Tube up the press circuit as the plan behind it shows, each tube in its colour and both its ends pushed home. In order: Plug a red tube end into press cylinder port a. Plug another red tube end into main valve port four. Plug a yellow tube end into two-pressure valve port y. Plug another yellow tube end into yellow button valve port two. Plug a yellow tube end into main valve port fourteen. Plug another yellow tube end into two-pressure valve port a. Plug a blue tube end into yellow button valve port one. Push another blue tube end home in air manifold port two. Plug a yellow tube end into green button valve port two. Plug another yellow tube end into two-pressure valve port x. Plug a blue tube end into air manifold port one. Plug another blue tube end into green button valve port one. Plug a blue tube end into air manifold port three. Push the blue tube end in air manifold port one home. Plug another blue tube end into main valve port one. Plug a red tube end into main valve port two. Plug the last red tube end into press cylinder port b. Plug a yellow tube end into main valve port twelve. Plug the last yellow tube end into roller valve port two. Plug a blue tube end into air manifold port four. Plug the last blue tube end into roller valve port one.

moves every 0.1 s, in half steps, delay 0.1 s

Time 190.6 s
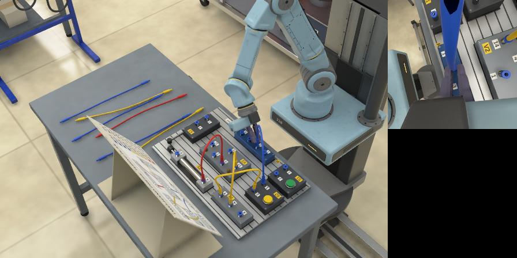C548 R537830534530575441412499453008e552720589

R502516498
hold
hold
hold
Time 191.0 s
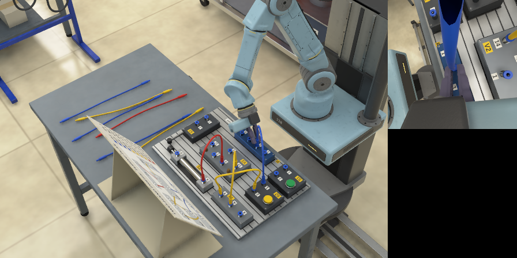C548 R537831534530575441412499453008e551720589

R502512500
R502516500
R502516500
R502518498
hold
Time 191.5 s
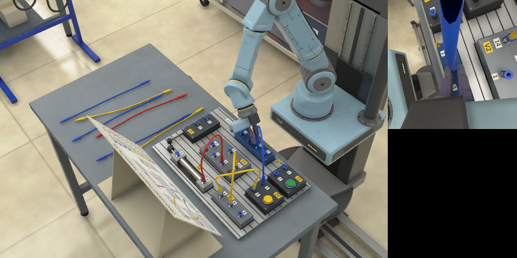C548 R537831534530575441412498453008e551721589

hold
hold
R502512498
R502504498
R502500498
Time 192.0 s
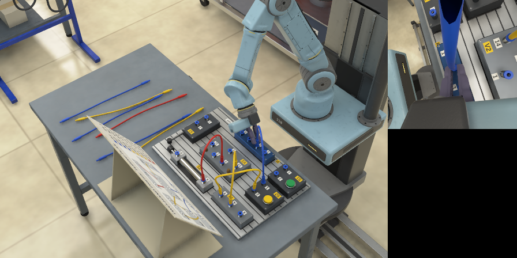C548 R537831534530575441412499453008e551721589

R502496500
hold
hold
R502492500
R502490500
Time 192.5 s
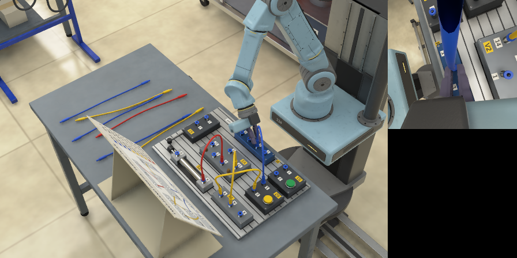C548 R537831534530576442412499453009e552720589

hold
R502490500
hold
hold
R502486500
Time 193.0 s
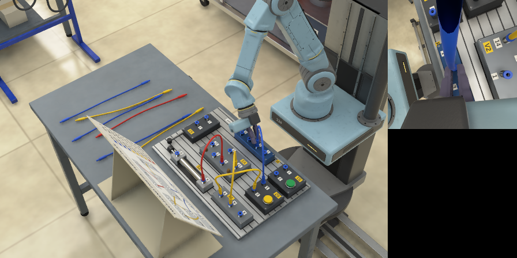C548 R537831534529577443412499453009e553720589

R502480502
R502474500
R500472500
R498466500
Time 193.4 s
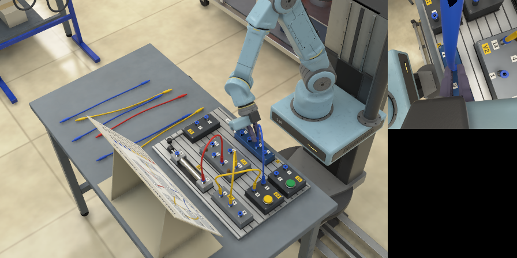C548 R537827534530576442412499453008e555718589

R498456500
R500452500
R498458498
R498494498
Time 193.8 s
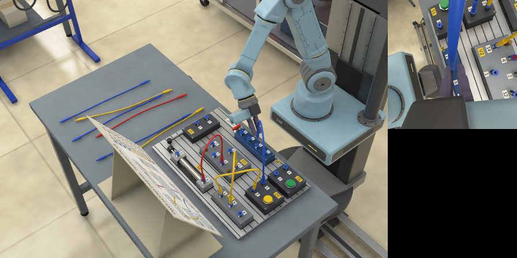C548 R537818534530576442412499453008e564715590

R502532498
R502548498
R502544500
R500530500
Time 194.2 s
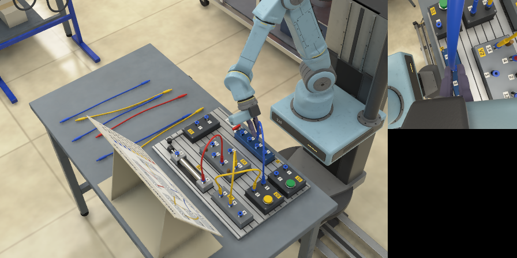C548 R537822534530576442412499453008e560716590

R500518500
R500508500
hold
R500500500
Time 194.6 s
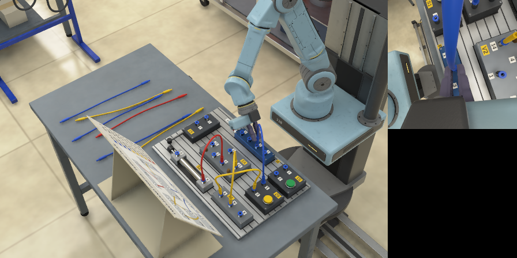C548 R537827534530576442412499453008e556718589

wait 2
R500504502
R500506502
hold
R500502500
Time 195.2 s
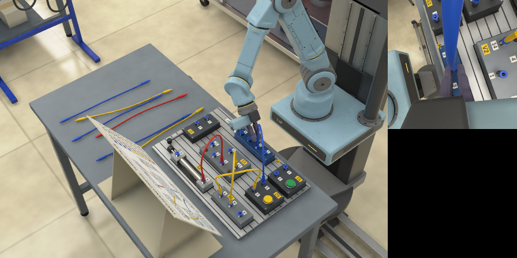C548 R537828534530576442412499453008e555719589

hold
R500500500
hold
R500502500
R498506502
R500506502
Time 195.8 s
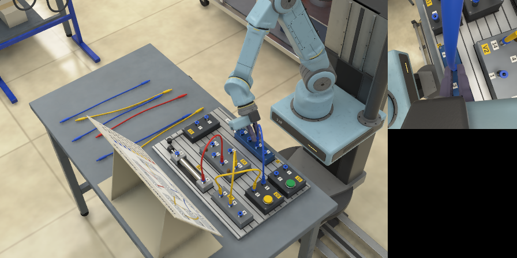C548 R537828534530576442412499453008e554719589

R500506500
hold
hold
hold
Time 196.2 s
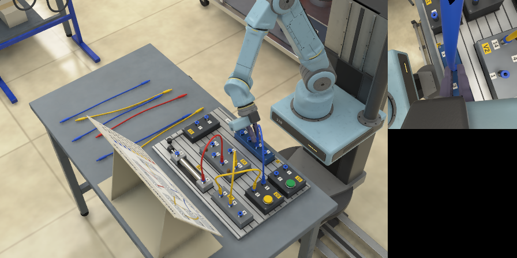C548 R537829534530576442412499453008e553719589

R500508500
R500514502
R500518502
R500518500
R498520500
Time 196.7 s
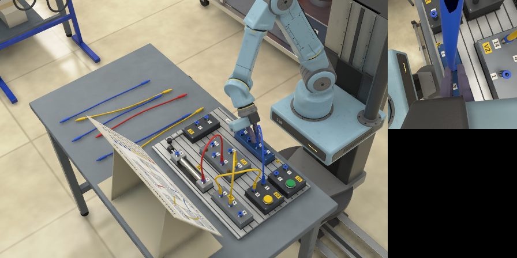C548 R537830534530575441412498453008e552720589

R498520500
hold
hold
hold
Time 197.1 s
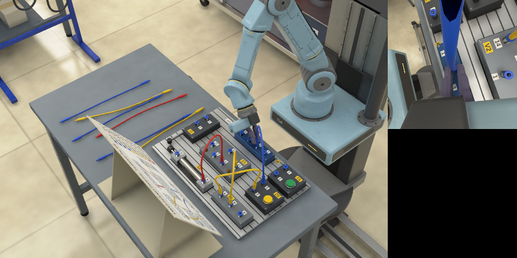C548 R537831534530574441412499453008e550721589

R498508500
R498502500
R500496500
R500492502
hold
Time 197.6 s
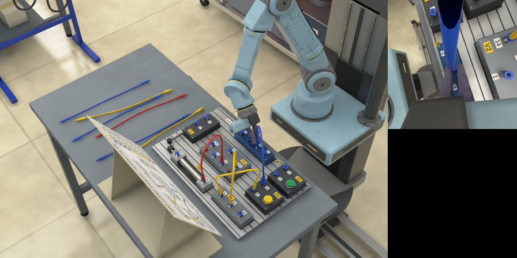C548 R537831534530576442412499453008e552720589

hold
R498492502498500500514
R498492502498500500511
hold
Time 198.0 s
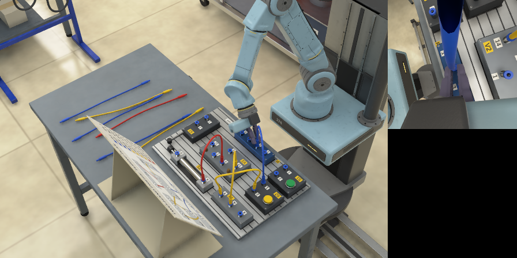C548 R537831534530576442412499453009e552720589

hold
R501492506502500500500
R498476518502502500500
R489464535504508502500
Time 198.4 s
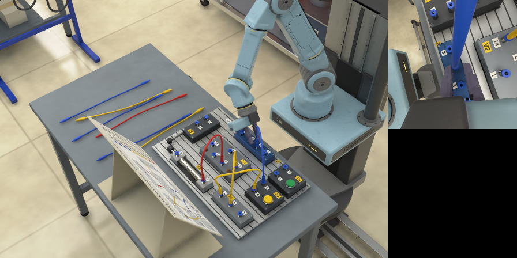C548 R537828535530576442412499453020e556718590

R477456552508514501500
R469460555512518501500
R464474550514522503500
R466486541516526502500
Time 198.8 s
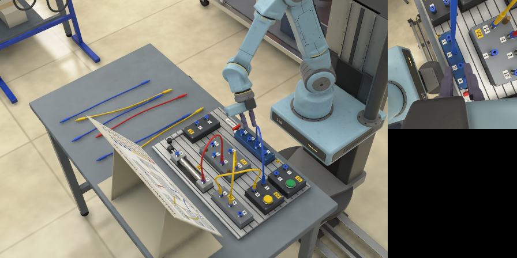C548 R532820545523580444408500462020e565714593

R469490535516526502500
R469492533516526502500
R471494531516526502500
R473494529518526502500
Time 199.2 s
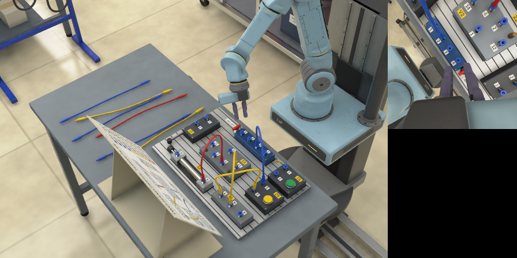C548 R524818554510587452401502484020e572712594

R472496527518526502500
R472498527520526500500
R474498526520524498500
R473498529522522496500
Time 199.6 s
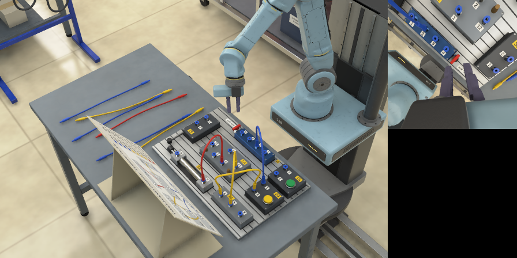C548 R518817560501593464400503504020e574712594

R473500529524520494500
R473502529523518492500
R473502529525516490500
R471504531525516488500
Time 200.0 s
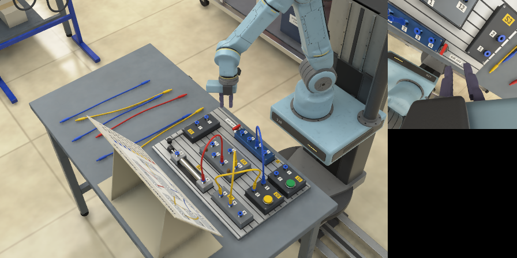C548 R512817567502598480402506520020e570713592

R471504531525516488500
R471504529525514488500
R470504527525514488500
R468504527525514486500
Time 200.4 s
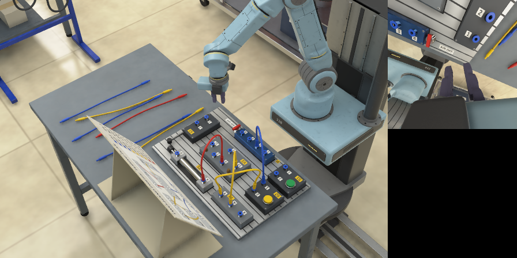C548 R507817573509600496405510531020e564715589

R471504529525514486500
R470506527525514488500
R472508525523514488500
R474510525523516488500
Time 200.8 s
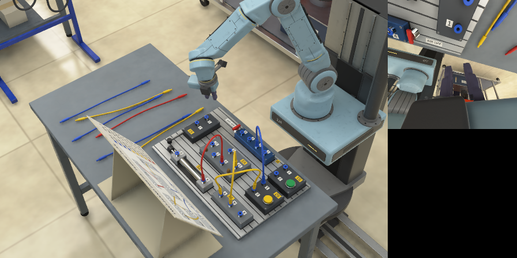C548 R500818579520597513411512544020e554720585

R474512523525516488500
R476512522525514486500
R478514518525514486500
R478514518525514488500
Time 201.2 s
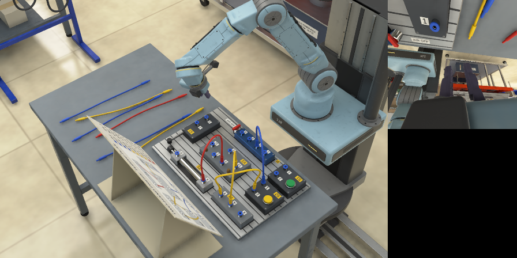C548 R494821584532591528418512556020e544726580

R479514516525514488500
R483516516525514486500e457542468
R485518513523514486500
R489520511525516488500
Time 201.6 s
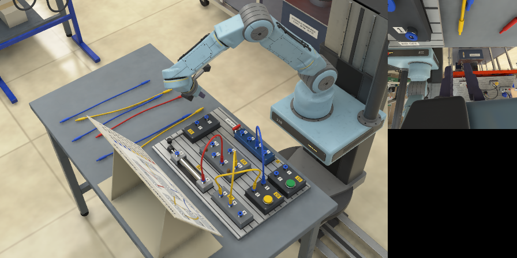C548 R490824588544580539426508567020e533735574

R491524509525516488500
R492536505521512488500
R496554502515508491500
R498560500510506495500
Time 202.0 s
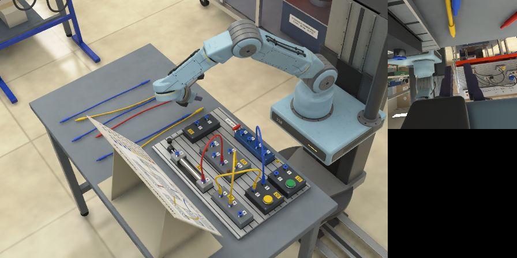C548 R487830590556568547435502576020e524746568

R498548500504504498500
R500530502
R500512500500500500500
hold
